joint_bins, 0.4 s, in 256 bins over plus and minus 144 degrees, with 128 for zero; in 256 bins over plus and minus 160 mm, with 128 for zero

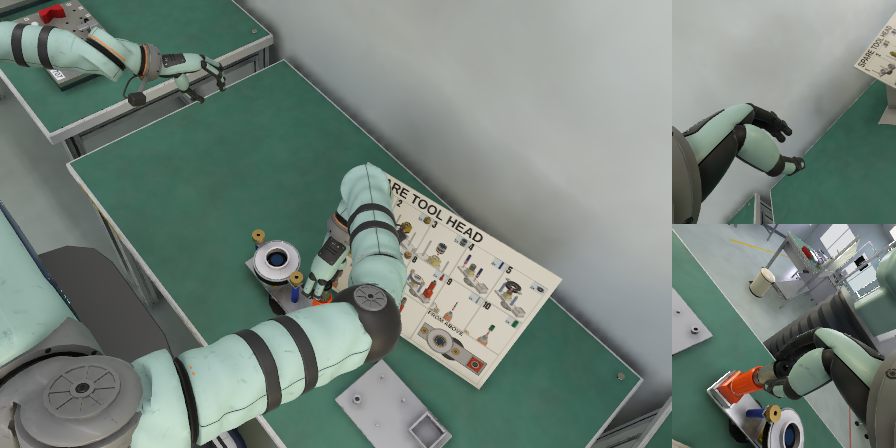R joints 73 30 -85 64 151 -123 -100, 423 -137 215, 0 2 -100, -99 -16 0, 30, tips 13 18 105, 20 60 106, 5 60 105. L joints 16 73 -29 119 38 -38 64, 478 288 321, 40 -20 -89, -88 19 -43, 34, tips 13 -16 105, 20 -62 106, 5 -62 105. Torso joints 429. Base. Camera 88 -429 1080, 42 36 -83, 75 -65 10

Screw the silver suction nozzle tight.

129 126 126 137 117 118 110 93 128 128 128 128 128 128 128 128 128 128 128 128 128 128 128 128 106 128 128 128 128 128 128 128 128 128 127 128 128 128
